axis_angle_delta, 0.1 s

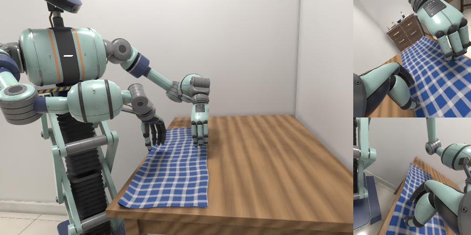R 410 175 809, 0 -1 -100, -62 78 -1, 40, tips 15 19 124, 21 74 125, 4 74 125, -13 74 122. L 481 326 802, -4 1 -100, -77 64 4, 40, tips 15 -20 125, 21 -74 125, 4 -74 126, -12 -74 122. Camera 1162 -198 1117, -81 53 -25, 56 83 -8

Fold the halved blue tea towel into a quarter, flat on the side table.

right position: -1.9 1.5 -1.2; rotation: 0.00 0.00 1.00 6.9; gripper: 4.0; thumb: 0.0 0.0 0.0; middle: 0.0 0.0 0.0; ring: 0.0 0.0 0.0
left position: 0.0 0.0 0.0; gripper: 4.0; thumb: 0.0 0.1 0.0; index: 0.0 0.0 0.0; middle: 0.0 0.0 0.0; ring: 0.0 0.0 0.0
